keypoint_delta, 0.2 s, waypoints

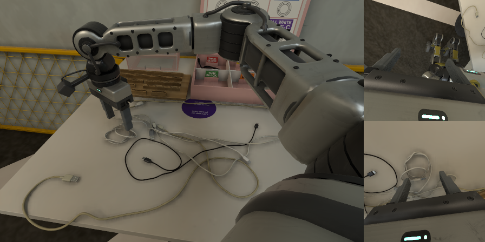R -176 322 364, 0 100 -1, -80 0 61, 70. L -377 -51 -146, 0 100 0, 77 0 64, 110. Base. Head -40 42. Camera 361, 0 67 74, 100 0 0

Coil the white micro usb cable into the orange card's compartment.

R499499500464500472536500528 L500500500 B500500500
